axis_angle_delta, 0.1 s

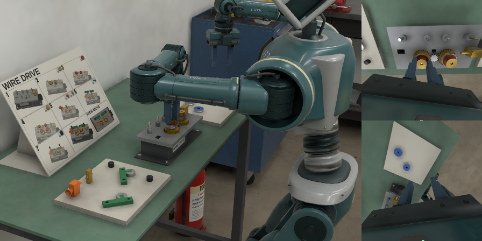R 387 -332 186, 0 0 -100, -77 -64 0, 45. L 418 14 99, 1 0 -100, -25 -97 0, 25. Base. Camera -234 1415 791, 37 -83 -41, -91 -42 3

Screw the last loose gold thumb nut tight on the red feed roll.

right position: 0.0 0.0 0.0
left rotation: -0.01 0.01 -1.00 0.5; gripper: 4.0
base: 0.0 0.0 0.0
